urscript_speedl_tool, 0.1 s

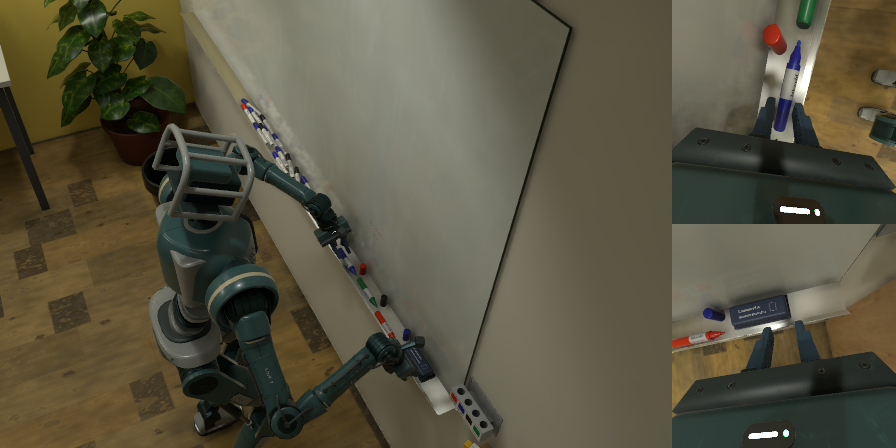R 253 1666 1050, 50 83 24, 44 0 -90, 31. L 63 1724 1531, 39 91 -16, -86 29 -42, 25. Base. Camera 2519, 2 72 69, 100 -2 0

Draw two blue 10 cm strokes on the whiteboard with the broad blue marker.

speedl(in_tool([0.000, 0.000, 0.000, 0.00, 0.00, 0.00]), a=5) # right
rq_move(184) # right
speedl(in_tool([-0.014, -0.006, 0.051, 0.00, 0.00, 0.00]), a=5) # left
rq_move(197) # left
set_base([0.000, 0.000, 0.00])
